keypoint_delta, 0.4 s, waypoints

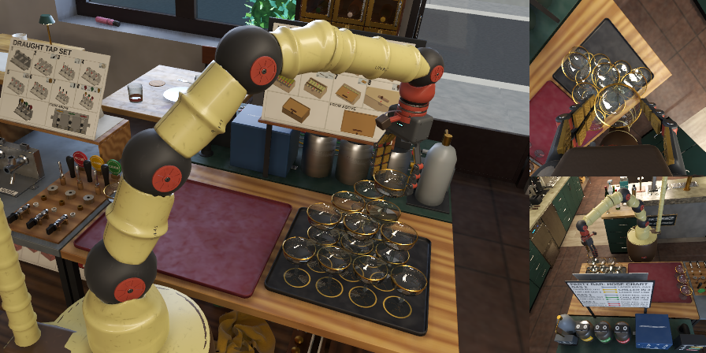R 352 580 926, 0 100 0, 52 0 -85, 89. Camera 944, 4 54 84, 100 -7 0

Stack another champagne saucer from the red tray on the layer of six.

R500508502504501494498500504
